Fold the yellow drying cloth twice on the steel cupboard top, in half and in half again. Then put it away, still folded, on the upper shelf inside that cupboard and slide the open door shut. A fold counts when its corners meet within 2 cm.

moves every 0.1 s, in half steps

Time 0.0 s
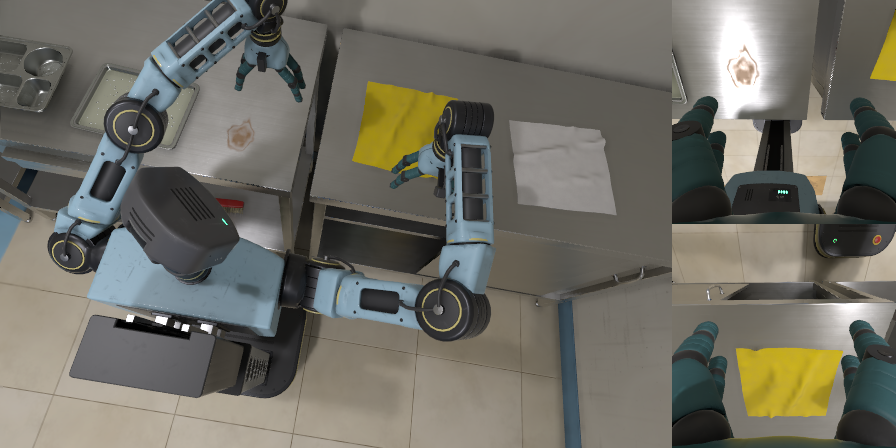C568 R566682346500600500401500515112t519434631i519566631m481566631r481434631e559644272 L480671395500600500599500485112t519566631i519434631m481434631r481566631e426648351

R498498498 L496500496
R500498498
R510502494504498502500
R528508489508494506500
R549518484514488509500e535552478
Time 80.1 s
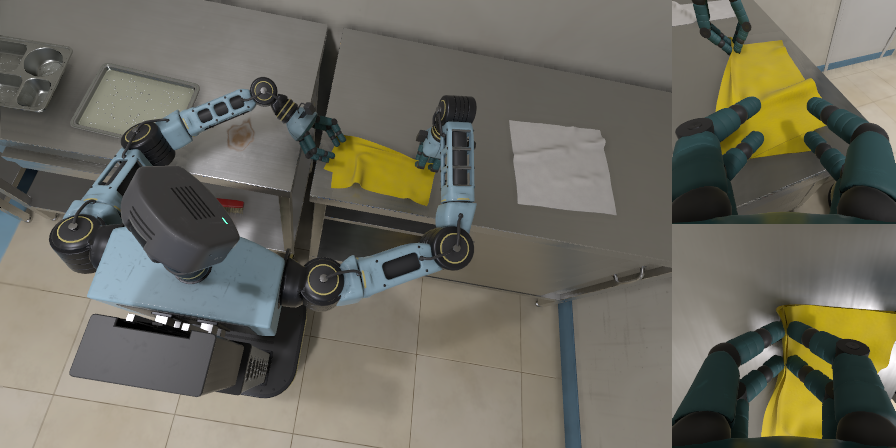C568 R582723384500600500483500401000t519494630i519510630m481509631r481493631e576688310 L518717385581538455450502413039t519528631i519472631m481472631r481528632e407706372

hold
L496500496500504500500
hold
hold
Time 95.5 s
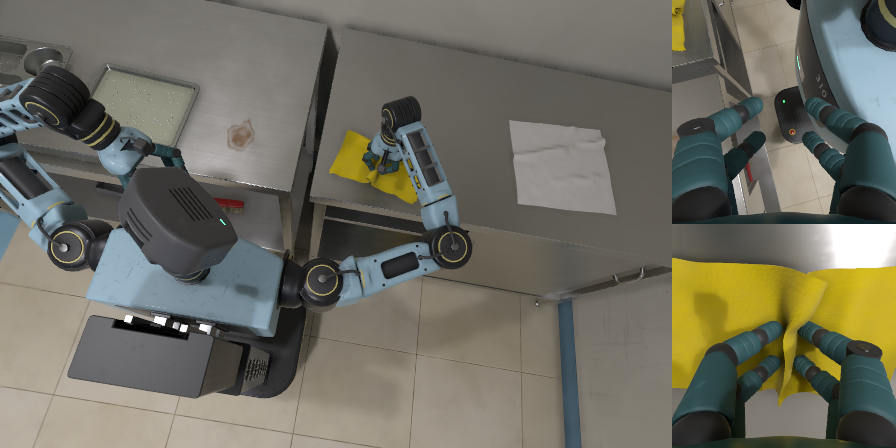C568 R552725381500600500405500531011t519492631i519520631m481517631r481489631e576689310 L438669331553582477459500409036t519526631i519474631m481474631r481526631e347668351

Rt500505500r500505500
Rt500505500r500505500
Rt500505500r500505500
Rr500505500
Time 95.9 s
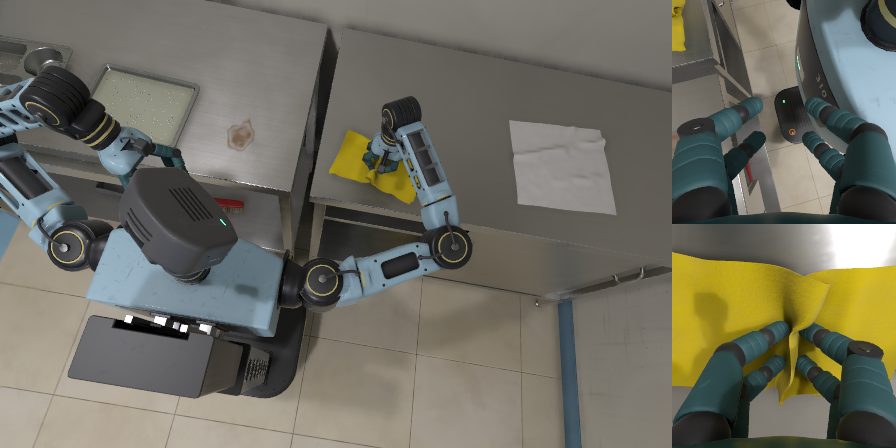C568 R552725381501600500405500531007t519498631i519520631m481518631r481494631e576689310 L438669331553582477459500409036t519526631i519474631m481474631r481526631e347668351

Rr500505500
Rt500504498i500494499m500494499r500505498
Rt500511494i500482494m500483494r500515491
Rt500517489i500472487m500473487r500524483
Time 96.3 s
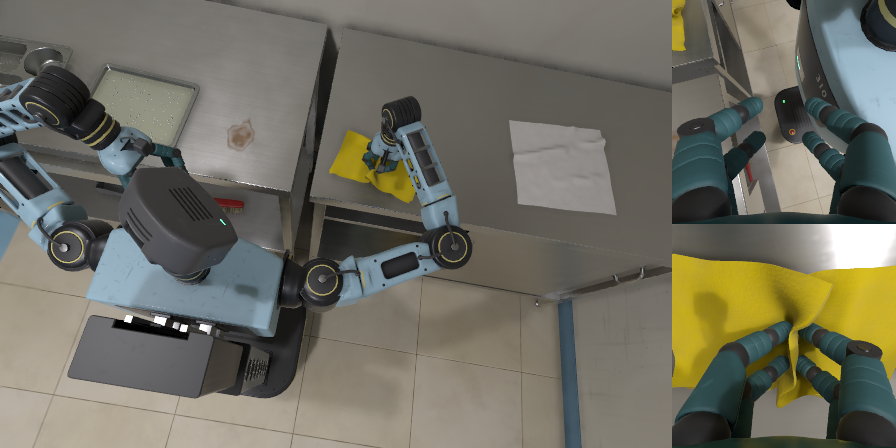C568 R552725381500600500405500531001t519501630i519518630m481516630r481499630e576689310 L437669331553582477459500409036t519526631i519474631m481474631r481526631e347668351

Rt500518488i500471485m500472485r500526481
Rt500517489i500472486
Rr500525482
Ri500472486
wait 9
R500492498
R500478498
R502454494506496498500
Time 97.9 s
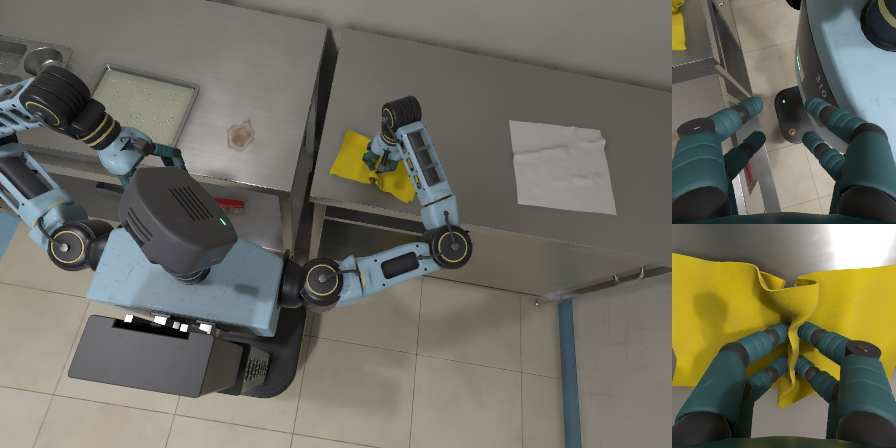C568 R552725381500600500405500531000t518501630i519518630m481515630r481499630e576688311 L438669331553582477459500409036t519526631i519474631m481474631r481526631e347668351

R503428486514490495500
R505402476526480493500
R508384468533470488500
R512372459541462484500
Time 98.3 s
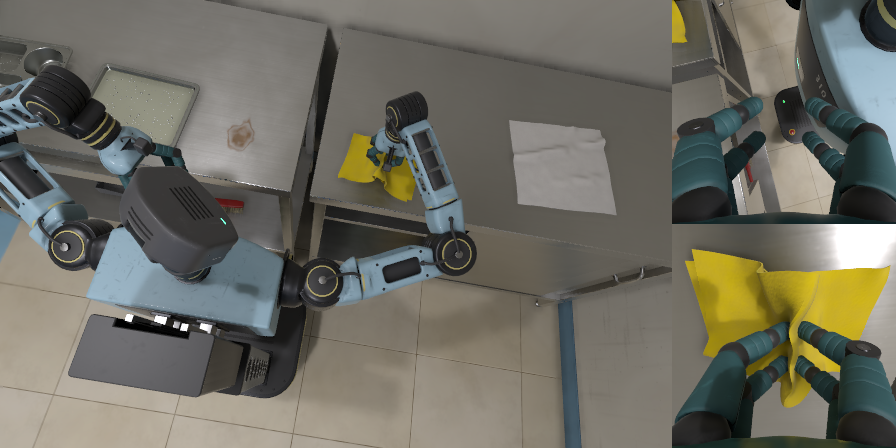C568 R553712379503599511403500522000t518501630i519518630m481515630r481499630e577686306 L438669331553582477459500409036t519526631i519474631m481474631r481526631e347668351

R516372451541454480500
R519394439535442476500
R525424429525432471500
R528454421514424467500
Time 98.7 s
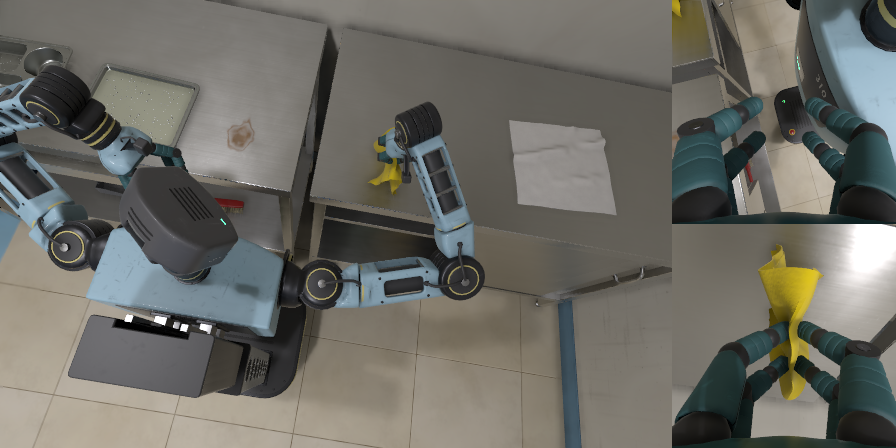C568 R556694371508594533401510495000t519501630i519518630m481515630r481499630e579684295 L438669331553582477459500409036t519526631i519474631m481474631r481526631e347668351

R530472417508422464500
R532482414502420462500
R532486412500420460500e492518404
R532488414498420458500e488526408
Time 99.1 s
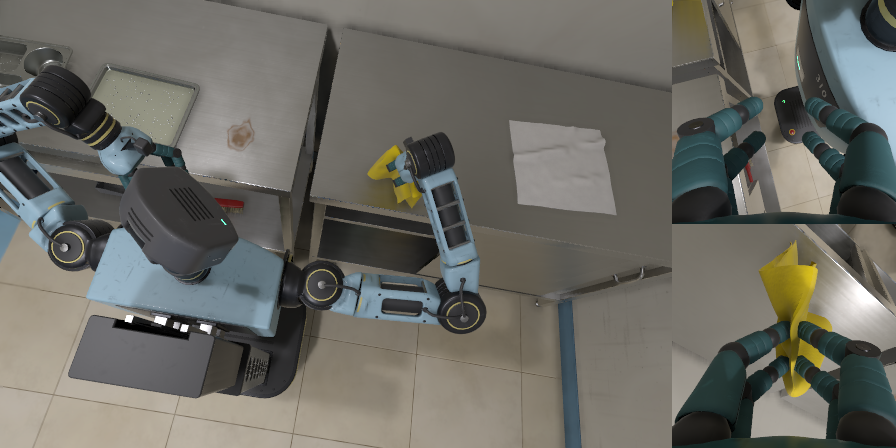C568 R561690358511591541415530456000t519501630i519518630m481515630r481499630e579686279 L438669331553582477459500409036t519526631i519474631m481474631r481526631e347668351

R530488415498422458500
R530490415498422456500
R530490415498424456500
R530498415494424456500e462528406
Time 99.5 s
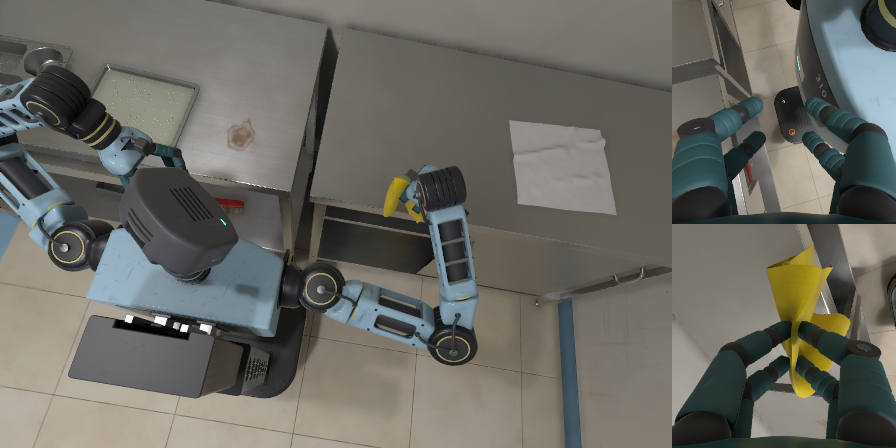C568 R567689345514588546450546427000t519501630i519517630m481515630r481499630e575691265 L438669331553582477459500409036t519526631i519474631m481474631r481526631e347668351

R528514419490426460500e451518404
R523552439479442473500e454506416
R516590463469462489500e465500442
R507616484462480502500e481490471
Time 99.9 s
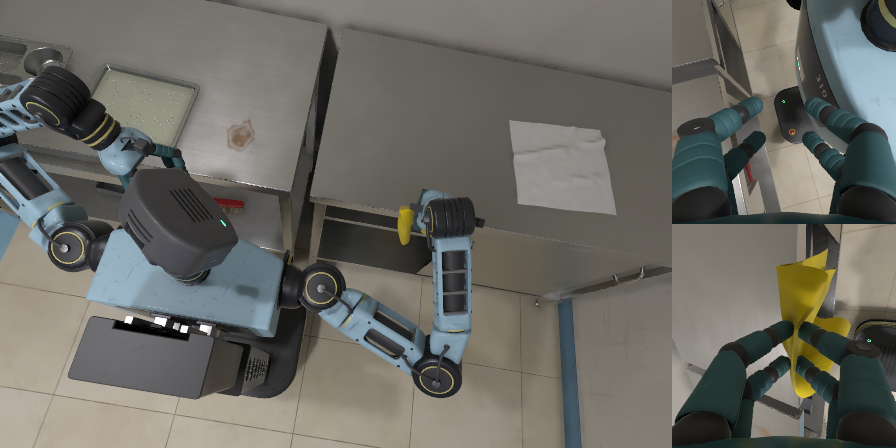C568 R571695335514589543485545412000t520501630i519517630m481515630r481499630e568693251 L438669331553582477459500409036t519526631i519474631m481474631r481526631e347668352

R502622496460490508500e493486488
R500610500464496510500e502486502
R498592500470498507500
R498560500482500505500
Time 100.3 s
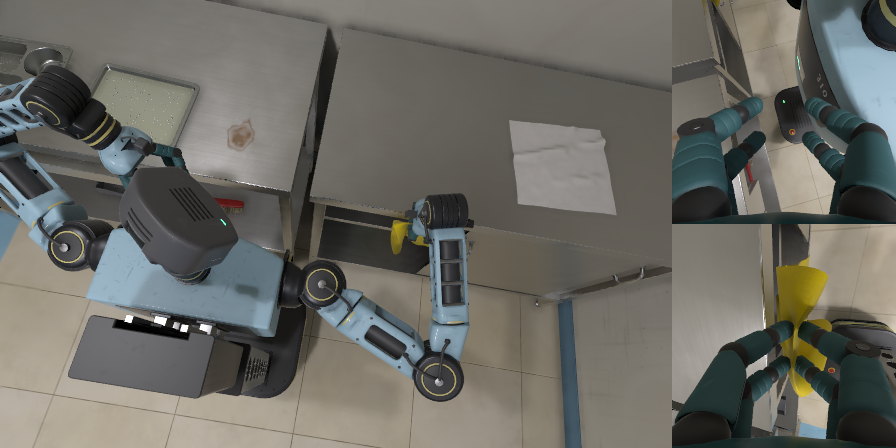C568 R571713334508596526487526404000t520502630i519517630m481515630r481499630e568691250 L438669331553582477459500409036t519526631i519474631m481474631r481526631e347668351

R498530498490500502500
R498510498
hold
hold
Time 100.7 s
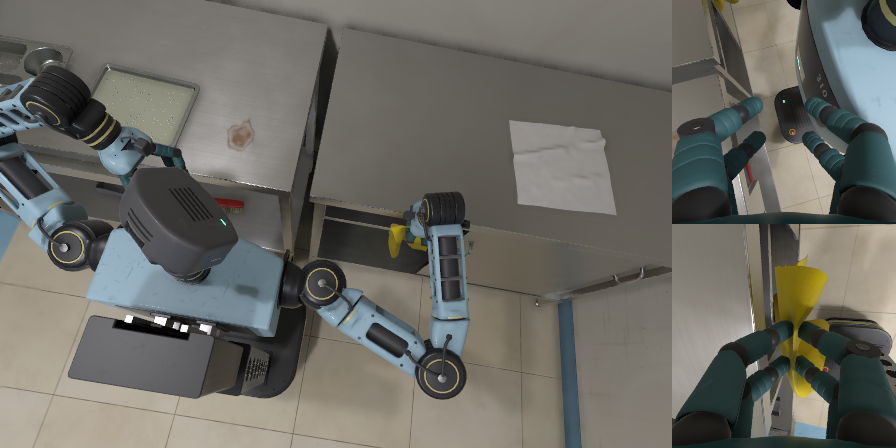C568 R571717334507597521487522403000t520502630i519518630m481515630r481500630e568690251 L438669331553582477459500409036t519526631i519474631m481474631r481526631e347668351

hold
hold
hold
R500498500 L498500498
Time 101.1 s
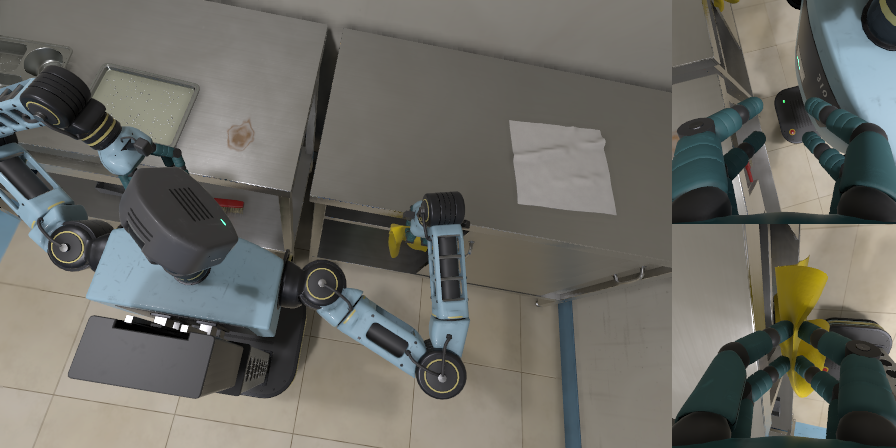C568 R571717334507597521487522403000t520502630i519518630m481515630r481500630e568690251 L438669331553582477459500409036t519526631i519474631m481474631r481526631e347668351

hold
hold
hold
hold
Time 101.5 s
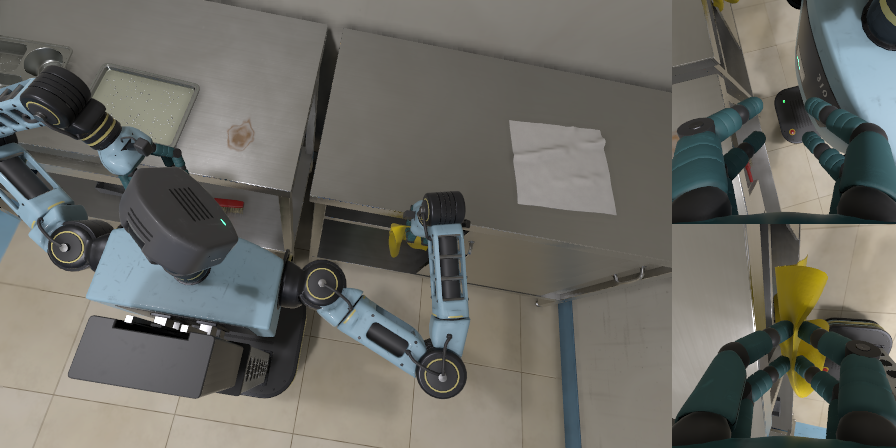C568 R571717334507597521487522403000t520502630i519518630m481515630r481500630e568690251 L438669331553582477459500409036t519526631i519474631m481474631r481526631e347668351

hold
hold
R501508522492500502500
R506518546486500505500
R509524568480500507500
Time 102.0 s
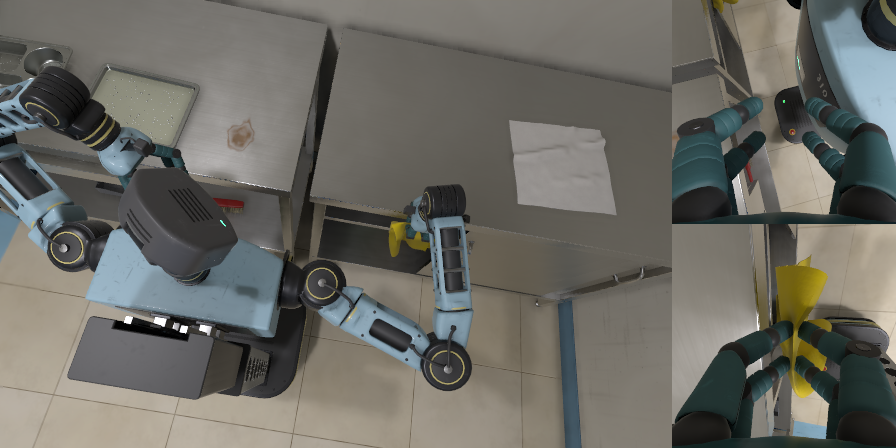C568 R572719338505598517486518403000t520502630i519518630m481515630r481500630e571689255 L438669331553582477459500409036t519526631i519474631m481474631r481526631e347668351

R512526582480500507500
R510518586484500505500
R510512590488500503500
R510506590490500500500
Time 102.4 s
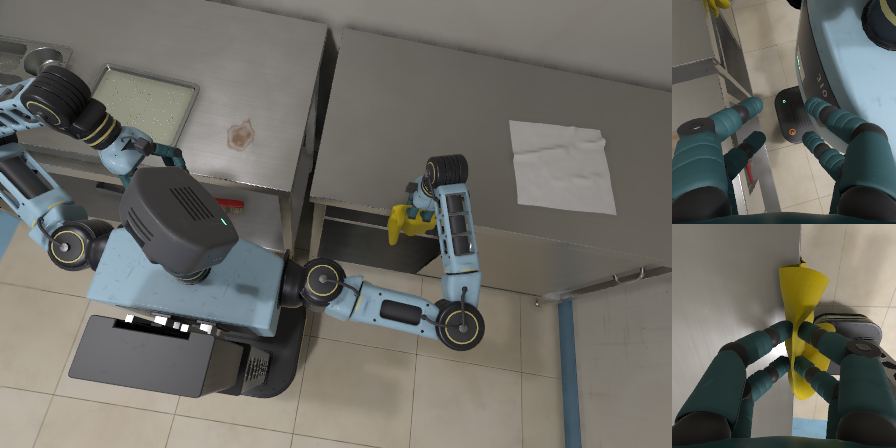C568 R574722351502600508486508401000t520502630i519518630m481515630r481500630e577687271 L438669331553582477460500409036t519526631i519474631m481474631r481526631e347668351

R510502592492500500500
R510502592494500500500
R510502592496500500500
R512502592496500500500
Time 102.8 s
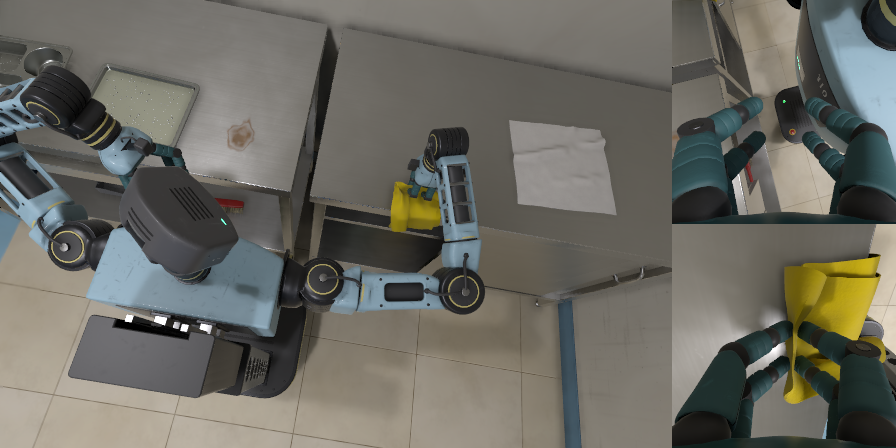C568 R576722366501600504486504401000t520502630i519518630m481515630r481500630e580688288 L438669331553582477460500409036t519526631i519474631m481474631r481526631e347668351

R512502592
R512502592496500500500
R510502590
R510502584498500500500e476496589
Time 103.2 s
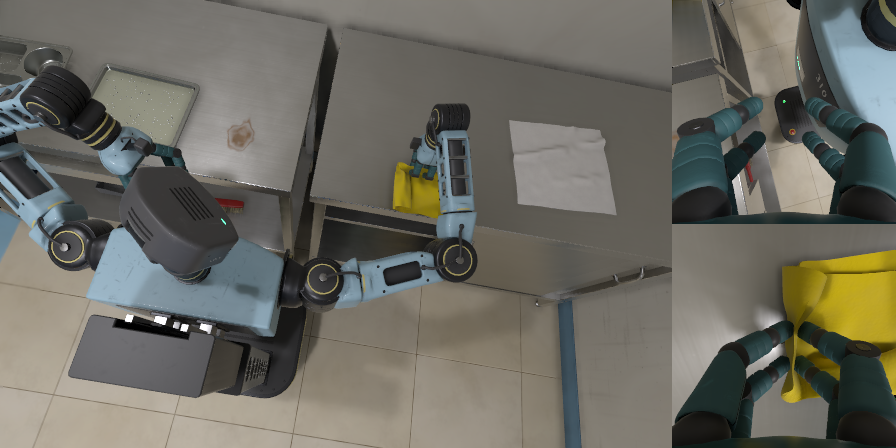C568 R578723380500600501486501401000t520502630i519518630m481515630r481500630e578688304 L438669331553582477460500409036t519526631i519474631m481474631r481526631e347668351

R507502572498500500500e475494575
R506500550e481492557
hold
hold
